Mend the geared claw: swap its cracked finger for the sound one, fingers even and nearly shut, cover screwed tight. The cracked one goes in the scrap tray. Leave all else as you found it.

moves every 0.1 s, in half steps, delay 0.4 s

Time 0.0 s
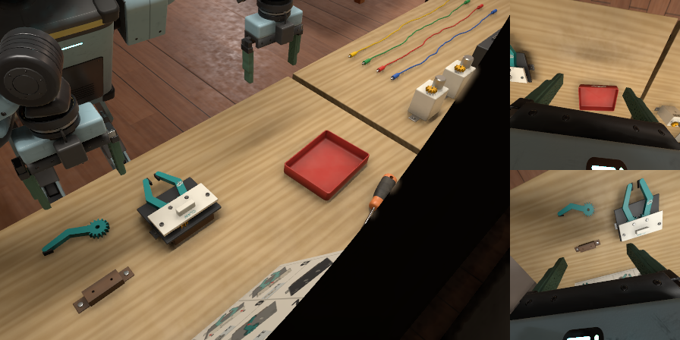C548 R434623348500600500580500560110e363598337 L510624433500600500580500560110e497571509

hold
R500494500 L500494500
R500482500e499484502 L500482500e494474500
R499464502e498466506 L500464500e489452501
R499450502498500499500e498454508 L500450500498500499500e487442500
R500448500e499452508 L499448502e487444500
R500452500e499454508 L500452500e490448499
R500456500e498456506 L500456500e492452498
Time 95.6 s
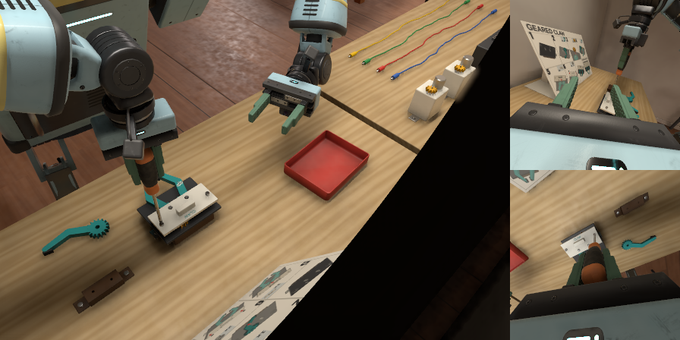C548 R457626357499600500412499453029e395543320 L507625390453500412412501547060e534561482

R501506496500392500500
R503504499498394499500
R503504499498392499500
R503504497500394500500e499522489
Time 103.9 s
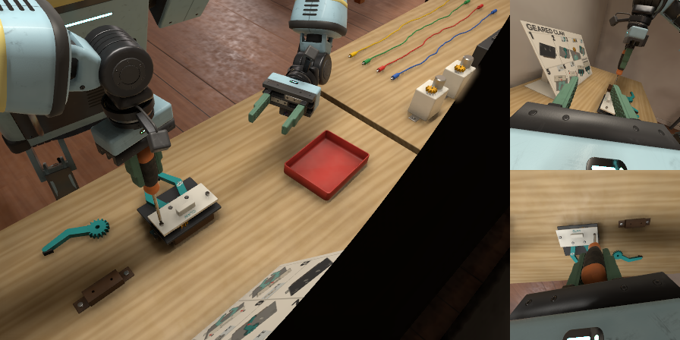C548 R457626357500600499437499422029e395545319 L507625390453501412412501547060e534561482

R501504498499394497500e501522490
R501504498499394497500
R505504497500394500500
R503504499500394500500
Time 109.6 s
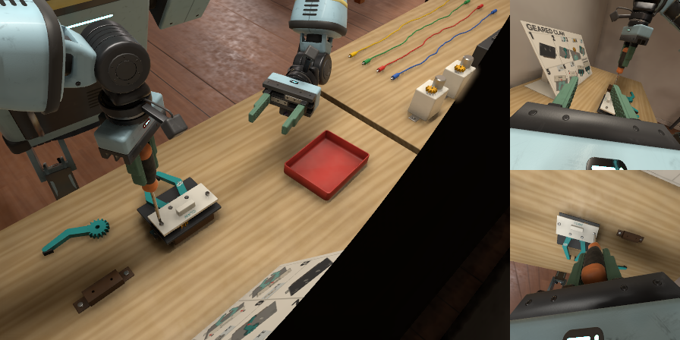C548 R457624356500600500460500408029e394543320 L507625390453500412412501547060e534561482

R498500499500512500500
hold
hold
R503500499
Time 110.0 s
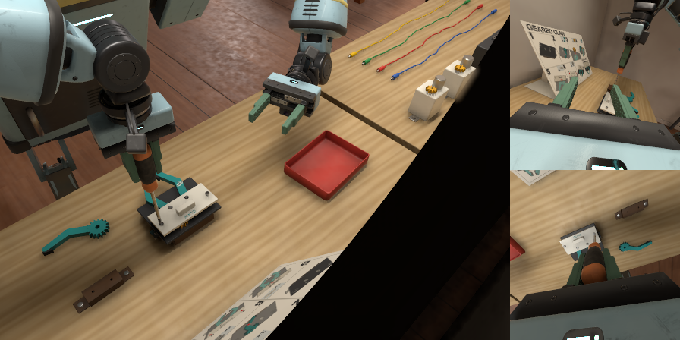C548 R456624356500600500414500449029e394538324 L507625390453500412412501547060e534561482

R504502499
R503506499
R502506501
R500506500
R502506501
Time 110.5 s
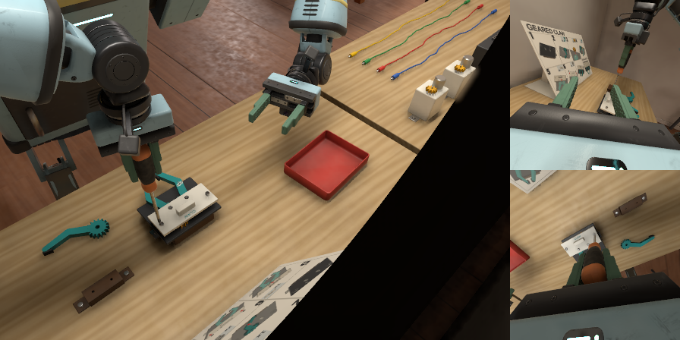C548 R456624356500600500412500453029e394537324 L507625390453500412412501547060e534561482

R500508500
R502510501500496500500
R502510501500478500500
R498510499501456498500
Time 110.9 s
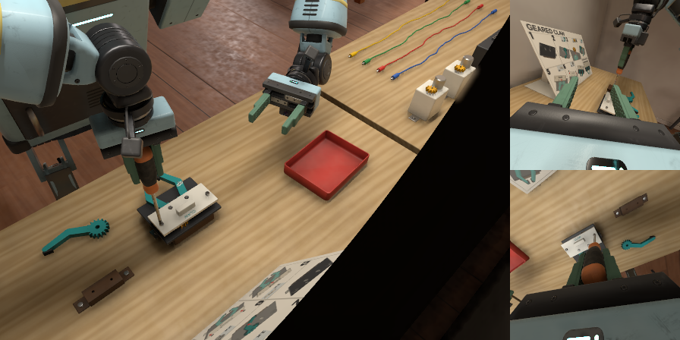C548 R457625356499600500412499453029e395538324 L507625390453500412412501547060e534561482

R498510499501428498500
R502510501500404500500
R503510497502396501500e502534480
R503510497502394501500
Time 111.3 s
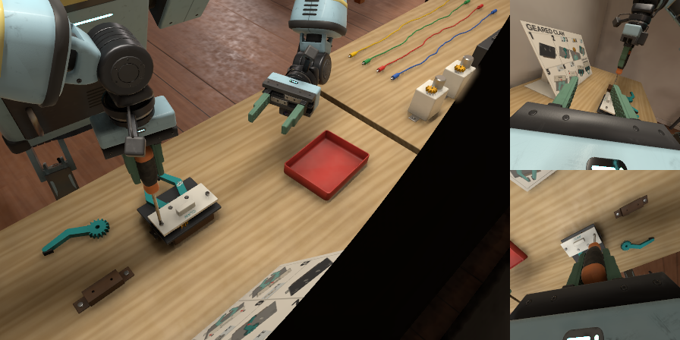C548 R457625356499600499415499448029e395539324 L507625390453500412412501547060e534561482

R502510501500392500500
R503510499500392500500
R503510497502394501500e499530485
R503510497502394501500
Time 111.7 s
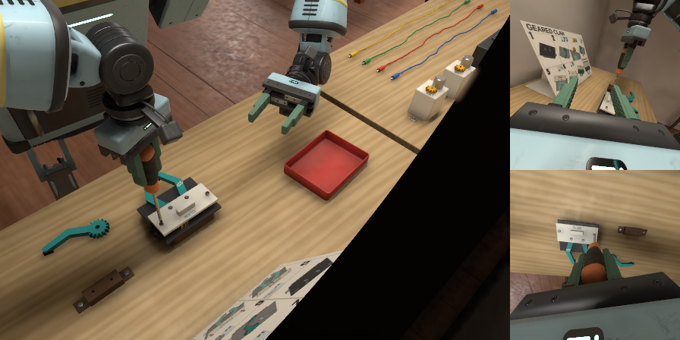C548 R457625356500600499462499407029e395544320 L507625390453500412412501547060e534561482

R501510498501392498500
R501510498501392498500e500526487
R499510497501394498500
R500510500498394499500
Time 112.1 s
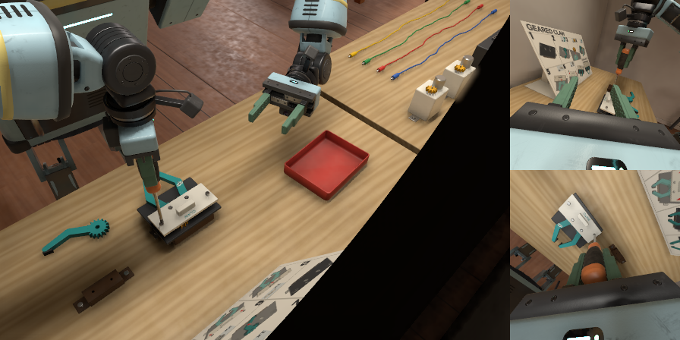C548 R458625357500600499530499405029e395550317 L507625390453500412412501547060e534561482

R500510500498394499500
R500510500498392499500e502520494
R501510496500392500500
R501510498498392499500
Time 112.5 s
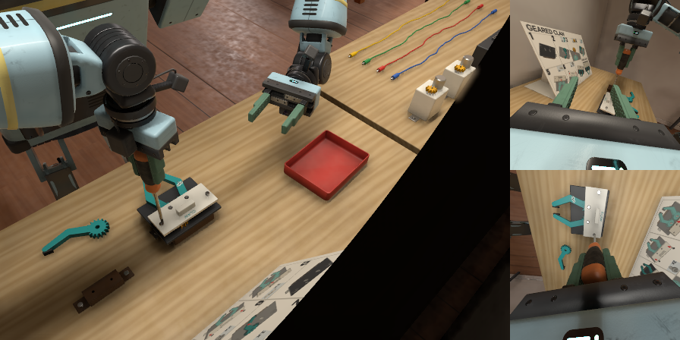C548 R458625357500600500589500454029e395555314 L507624390453500412412501547060e534561482

R501510498498394499500e502518494
R500510500498394499500
R500512500498394499500
R498512499499392497500e500520494
